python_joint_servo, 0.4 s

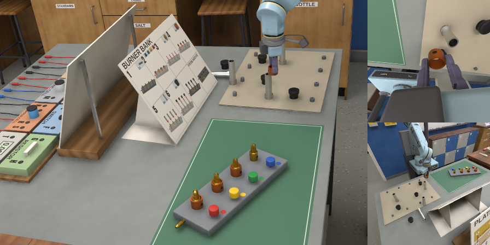R joints 41 27 31 111 -33 55 -35, 495 -137 142, 0 0 -100, 35 -94 0, 30. Torso joints 518. Base. Camera 261 1320 860, 31 -80 -52, -95 -30 -11
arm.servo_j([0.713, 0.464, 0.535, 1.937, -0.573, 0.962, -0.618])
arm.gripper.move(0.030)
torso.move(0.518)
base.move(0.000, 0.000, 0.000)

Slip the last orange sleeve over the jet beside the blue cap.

arm.servo_j([0.482, 0.431, 0.502, 1.984, -0.533, 0.928, -0.188])
arm.gripper.move(0.020)
